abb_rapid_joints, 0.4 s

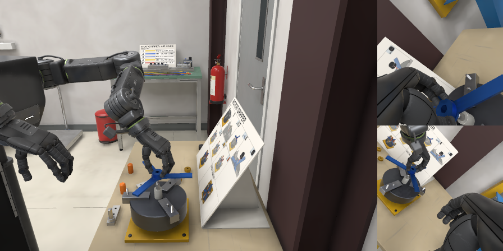R joints -46 108 59 130 86 -59 36, 442 -221 274, 0 0 -100, 91 42 0, 55, tips 12 5 105, 18 73 105, 3 73 105, -10 73 102, -23 75 91. L joints 96 19 -103 93 58 -69 80, 579 -4 167, 0 0 -100, -100 6 0, 22, tips 13 -20 105, 20 -54 105, 5 -55 105, -8 -36 47, -18 -35 42. Torso joints 731. Base. Camera 816 -560 542, -24 90 -38, 97 26 -1
T_ROB_R: MoveAbsJ [-46.3,107.9,59.1,130.5,85.8,-58.9,35.9], vmax, fine, tool0;
T_ROB_R: g_MoveTo 54.9;
T_ROB_R: Set_thumb [12.4,5.5,104.8];
T_ROB_R: Set_index [17.7,73.2,105.0];
T_ROB_R: Set_middle [3.4,72.7,105.4];
T_ROB_R: Set_ring [-10.4,73.3,102.2];
T_ROB_R: Set_little [-22.8,74.6,91.5];
T_ROB_L: MoveAbsJ [96.3,18.6,-102.8,93.1,57.8,-68.9,80.4], vmax, fine, tool0;
T_ROB_L: g_MoveTo 22.2;
T_ROB_L: Set_thumb [13.2,-19.8,104.5];
T_ROB_L: Set_index [20.3,-54.5,105.4];
T_ROB_L: Set_middle [4.5,-54.8,104.9];
T_ROB_L: Set_ring [-8.1,-35.7,46.9];
T_ROB_L: Set_little [-18.3,-35.3,42.4];
Set_torso [730.7];
Set_base [0.0,0.0,0.0];

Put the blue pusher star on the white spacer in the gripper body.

T_ROB_R: g_MoveTo 54.5;
T_ROB_R: Set_thumb [13.1,5.7,105.1];
T_ROB_R: Set_index [17.7,73.2,104.9];
T_ROB_R: Set_middle [3.4,72.6,105.4];
T_ROB_R: Set_ring [-10.5,73.4,102.2];
T_ROB_R: Set_little [-22.7,75.3,91.6];
T_ROB_L: MoveAbsJ [95.8,18.5,-102.8,92.8,58.2,-68.7,80.2], vmax, fine, tool0;
T_ROB_L: g_MoveTo 7.3;
T_ROB_L: Set_thumb [14.9,-38.6,99.5];
T_ROB_L: Set_index [18.3,-45.5,102.4];
T_ROB_L: Set_middle [4.5,-46.3,101.3];
T_ROB_L: Set_ring [-8.2,-35.8,46.8];
T_ROB_L: Set_little [-18.1,-35.4,42.3];
Set_base [0.0,0.1,0.0];
